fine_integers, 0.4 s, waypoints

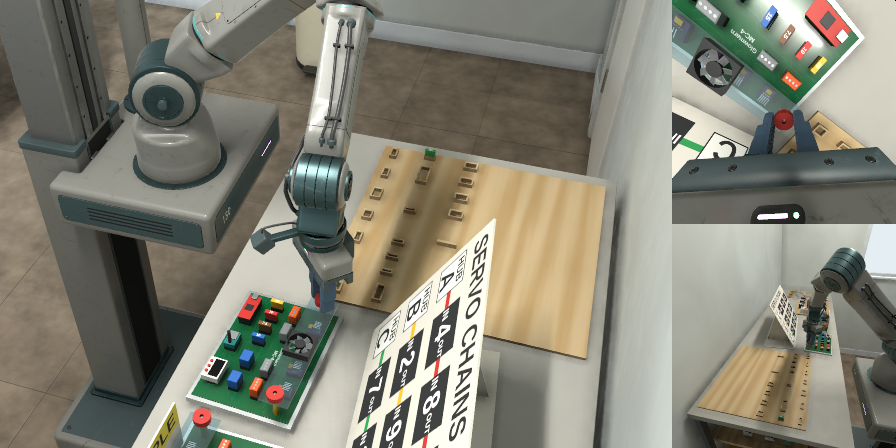R 395 -231 913, 0 0 -100, -67 75 0, 23. Base. Camera 653 -1046 1835, -21 71 -67, 96 28 0
39505,-23062,91259,-11165,29312,3,2276,0,0,0

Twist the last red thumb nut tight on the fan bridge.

39505,-23062,91259,-8334,30236,-7,43,30,-1,-3
